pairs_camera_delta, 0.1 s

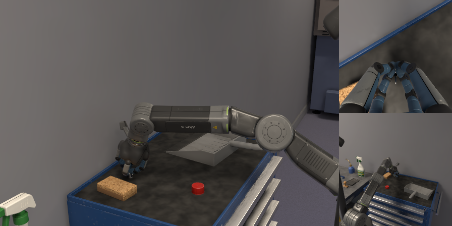R -136 183 1446, -25 66 71, 92 39 -4, 3, tips 0 -8 147, 7 0 147, 0 11 147, -11 0 147. Camera 677, -2 -94 -33

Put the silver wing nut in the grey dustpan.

position x=-1 y=-4 z=-2 rotation rx=+0.1 ry=-0.1 rz=+0.1 grip=-3 thumb thumb_x=+0 thumb_y=+4 thumb_z=-3 index index_x=-8 index_y=+0 index_z=-4 middle middle_x=+0 middle_y=-12 middle_z=-5 ring ring_x=+12 ring_y=-1 ring_z=-5
